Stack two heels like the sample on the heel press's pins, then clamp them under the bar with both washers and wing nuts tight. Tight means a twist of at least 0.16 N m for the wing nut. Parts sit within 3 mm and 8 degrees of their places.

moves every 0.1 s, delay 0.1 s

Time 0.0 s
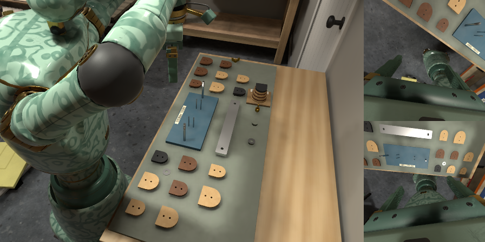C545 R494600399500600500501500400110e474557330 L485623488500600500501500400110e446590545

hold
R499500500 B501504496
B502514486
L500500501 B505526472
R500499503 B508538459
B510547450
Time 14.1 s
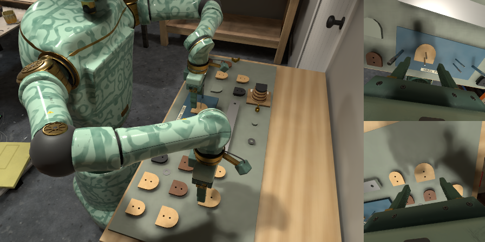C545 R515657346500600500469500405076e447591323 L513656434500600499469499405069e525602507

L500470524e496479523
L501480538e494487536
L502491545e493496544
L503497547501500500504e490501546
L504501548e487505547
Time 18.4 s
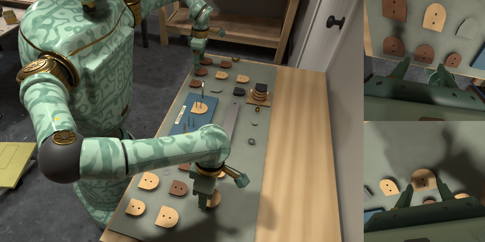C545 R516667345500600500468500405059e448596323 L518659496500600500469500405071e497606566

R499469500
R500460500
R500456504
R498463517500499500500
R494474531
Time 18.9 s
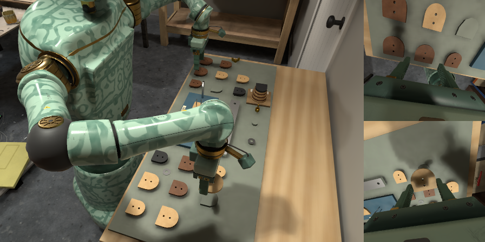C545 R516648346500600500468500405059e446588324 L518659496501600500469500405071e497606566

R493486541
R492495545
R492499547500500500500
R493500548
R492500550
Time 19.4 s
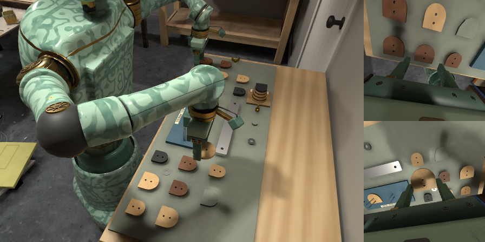C545 R512643368500600499469499405059e450583328 L518659496500600500469500405071e497606566

R491499550
R491499549
R491500549
R492500549
R493501547
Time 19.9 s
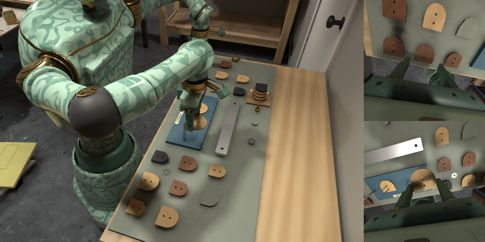C545 R508643395500600499469499405059e461582337 L518659496501600500469500405071e497606566

R494507541
R496513532
R497517519
R498518509
R499515502
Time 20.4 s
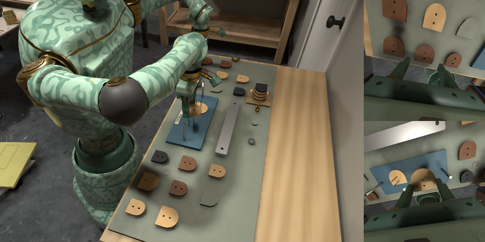C545 R505648411500600499469499405059e472585347 L518659496501600500469500405071e497606566

R499510500
hold
R500501500
R500500500
hold
hold
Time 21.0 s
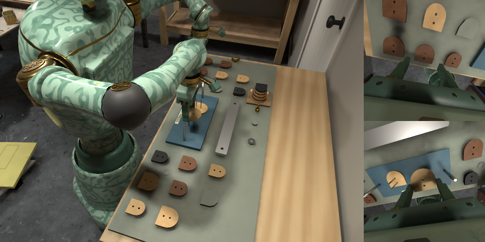C545 R505653412500600499469499405059e473587347 L518659496501600500469500405071e497606566

R499500500
R500503500
R500505499
R500505499
R500504500
R500505500
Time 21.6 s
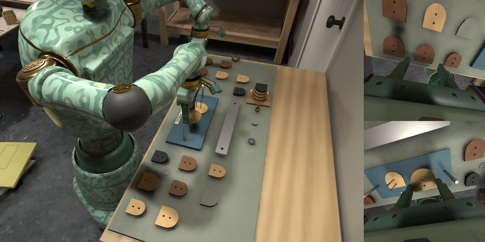C545 R505655412500600499469499405059e473589347 L518659496501600500469500405071e497606566

R499505500
R499505500
R500505500
R500505500
R500505500
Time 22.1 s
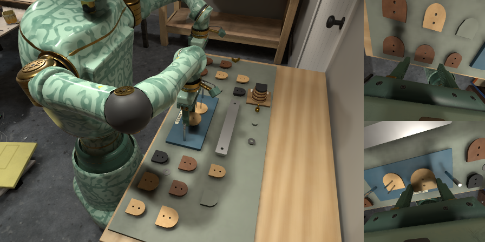C545 R505658412500600499469499405059e473590347 L518659496501600500469500405071e497606566

R500504500
R500504500
R500505500
R500505500
R500505500
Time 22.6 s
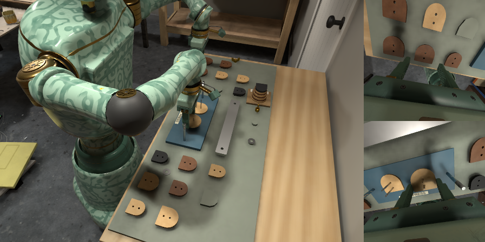C545 R505661412500600499469499405059e474592347 L517659496501600500469500405071e497606566

R500505500
R500505500
R500505500
R500505500
R500505500
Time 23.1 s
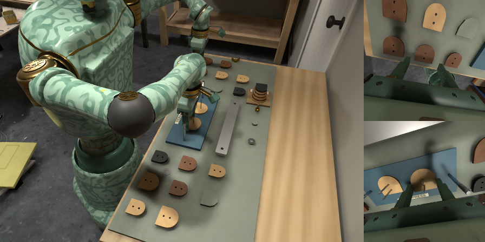C545 R505663412500600499469499405059e474593348 L517659496501600500469500405071e497606566

R500505500
R499505500
R499505500
R499505500
R500503500
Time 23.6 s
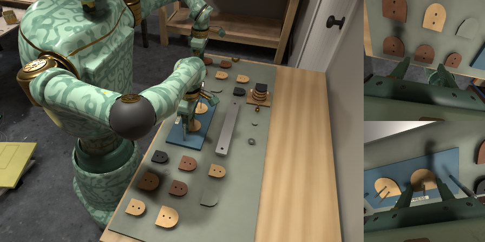C545 R505666412500600499469499405059e474595348 L518659496501600500469500405071e497606566

hold
hold
R499500500500500500514
R499500500500500500510
hold
hold
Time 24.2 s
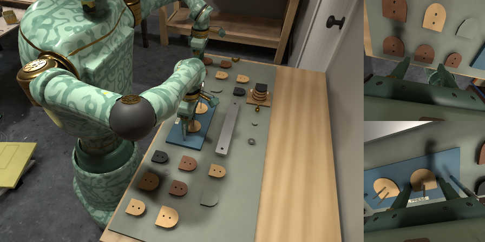C545 R505667412500600500469500405069e475596348 L518659496500600500469500405071e497606566

hold
hold
R500493500
R500486501
R499476501
R498467500
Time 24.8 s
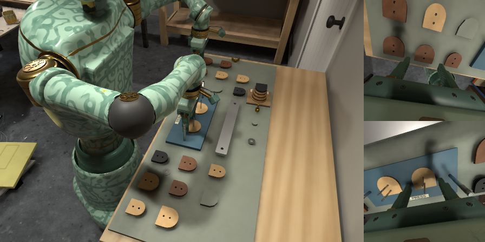C545 R505663412500600500469500405069e474594348 L518659496501600500469500405071e497606566

R497459495
R494457488
R486469475
R478484462
R474494455
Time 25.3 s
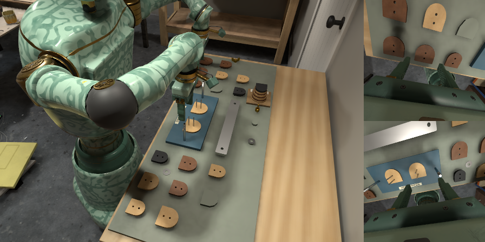C545 R501645404501600500469500405069e467583343 L518659496500600500469500405071e497606566

R473498454
R472500455
R471500455
R471500454
R472499454
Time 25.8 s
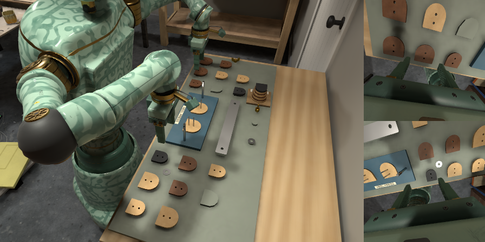C545 R487644380501600500469500405069e444584324 L518659496500600500469500405071e497606566

R473502455
R473507458
R479518467
R486528478
R493531489
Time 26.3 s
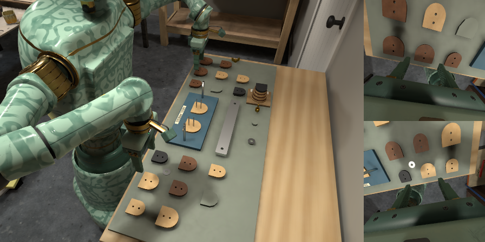C545 R475649360501600500469500405069e418591314 L517659496501600500469500405071e497606566

R498526496
R500517500
R500510501
R499505500
hold
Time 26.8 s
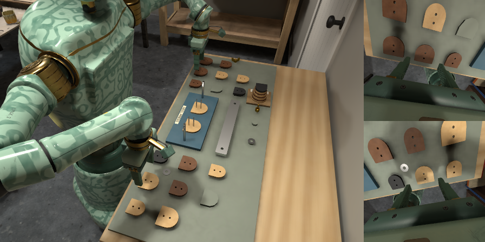C545 R474659358500600499469500405069e416596313 L517659496501600500469500405071e497606566

hold
hold
L500505500500501500497
L500511500500501500505
L500515500
L500516500
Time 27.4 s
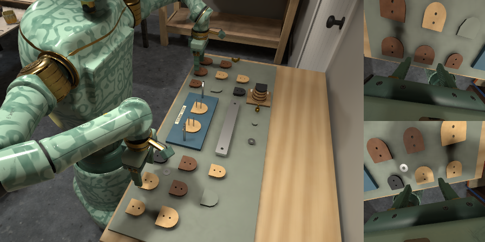C545 R474659358500600499469500405069e416596313 L518661496500600500469500405066e497607566

L499514500
L499510500
L500506501
L500503501
hold
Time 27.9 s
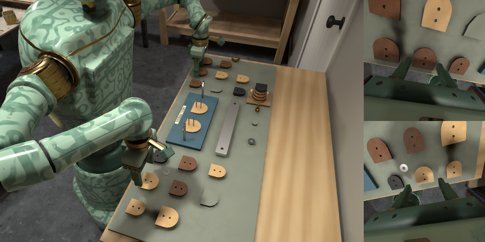C545 R474659358500600499469500405069e416596313 L517667496500600500469500405066e497609566

hold
L500500500500501501483
hold
L500500500500500500500
hold
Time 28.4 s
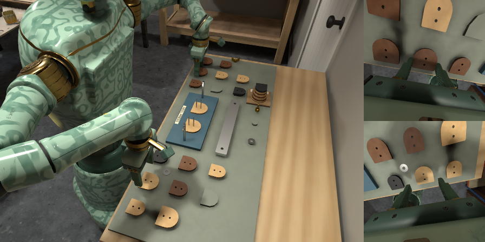C545 R474659358500600499469500405069e416596313 L518668496500600500468500405056e497609566

hold
hold
L499493501500500500490
L499485501
L499476501
L500468500
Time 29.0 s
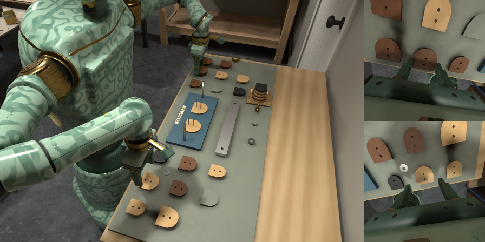C545 R474659358500600499469500405069e416596313 L518665496500600500468500405056e497608566

L501458499
L500454494
L498462480
L496475465
L496488454
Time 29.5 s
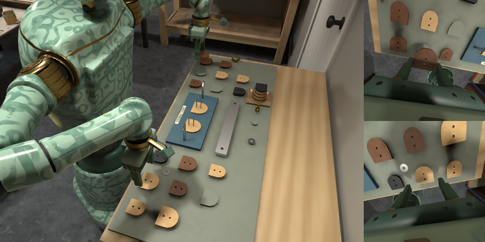C545 R473659358500600499469499405069e416596313 L517645493500600500468500405056e500600563

L496496450
L495499449
L495500450
L496500450
L497500449
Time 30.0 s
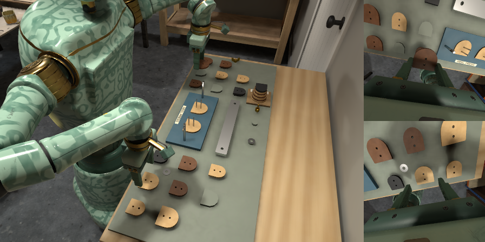C545 R474659358500600499469499405069e416596313 L515642467500600501468501405056e517594539

L496499449e514498450
L494500450e510500450
L494507455e507504456
L496514462e505509464
L498519476e503515478
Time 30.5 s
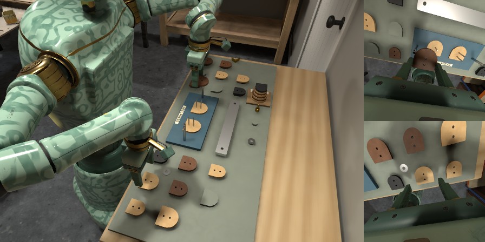C545 R474659358500600499469499405069e416596313 L513643441500600501468501405056e524592512

L500520489499499500500
L500516497
L499511500
L500505500
L500502500
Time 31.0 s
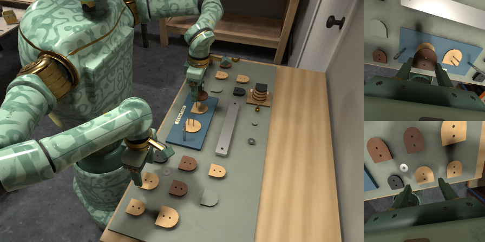C545 R474659358500600499469500405069e416596313 L513652434500600500469500405056e525599506

hold
hold
L500500500
L500502500
L499504500500501499500
L499505499
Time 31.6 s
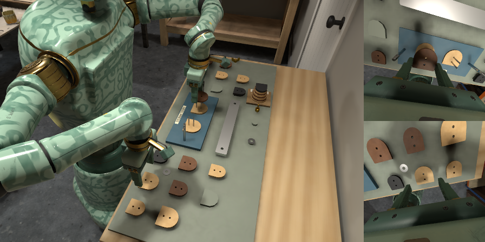C545 R474659358500600499469500405069e416596313 L513653434500600500469500405056e525599506

L500505500
L500505500
L500506501
L500506501
L499505501
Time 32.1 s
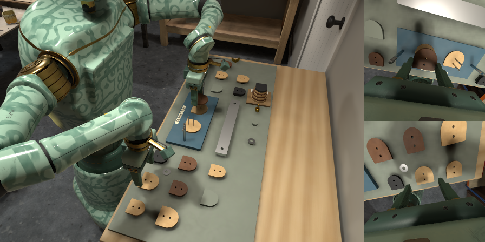C545 R474659358500600499469500405069e416596313 L513656434501600500468500405056e525602505

L499505500
L499505500
L500505501
L500505501
L500505500
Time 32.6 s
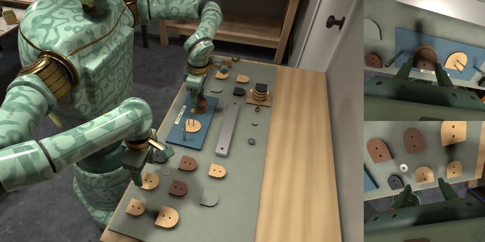C545 R474659358500600499469500405069e416596313 L513659434501600500468500405056e525604506

L500506500
L500506500
L500505500
L499505500
L500505500
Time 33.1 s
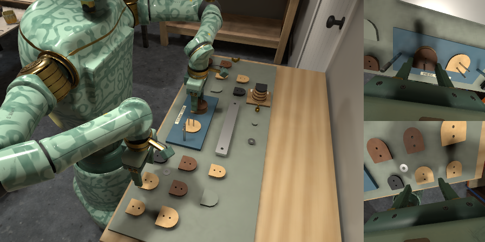C545 R474659358500600499469500405069e416596313 L513662434500600500468500405056e525606506

L500505500
L500505500
L499504500
L499502500
hold
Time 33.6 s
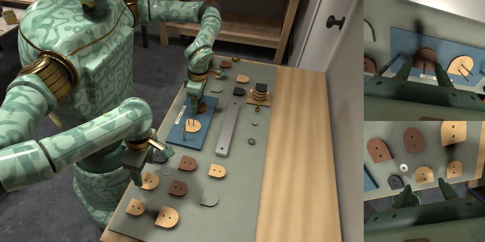C545 R474659358500600499469500405069e416596313 L513665434500600500468500405056e525608505

hold
L500500501500500500514
L500500501500500500509
hold
hold
hold
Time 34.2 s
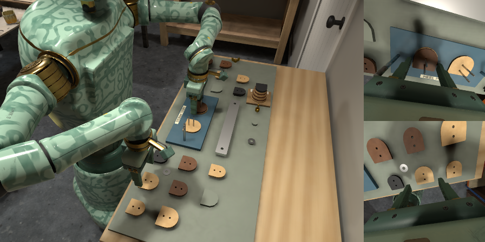C545 R474659358500600499469500405069e416596313 L513665434500600500468500405065e525608506

hold
L499493500e501500501
L499486500
L500476500
L500468502
L501460508
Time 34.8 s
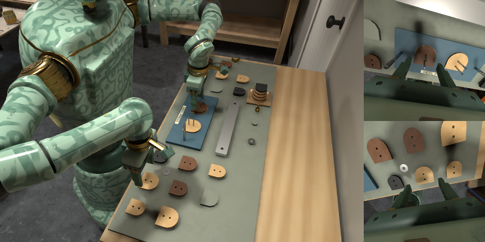C545 R474659358500600499469500405069e416597313 L513658434501600500468500405065e525605506

L502459516
L504470530
L506485542500500500504e495495543
L508494549e492504549
L508499550
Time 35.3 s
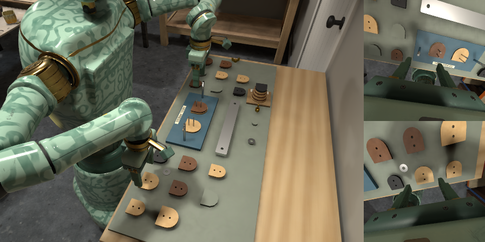C545 R474659358500600500469500405069e416597313 L515643448501600499468500405069e523593518

L508500551
R499500500500501500500 L507501552
L507500552
L506500552
L505500551
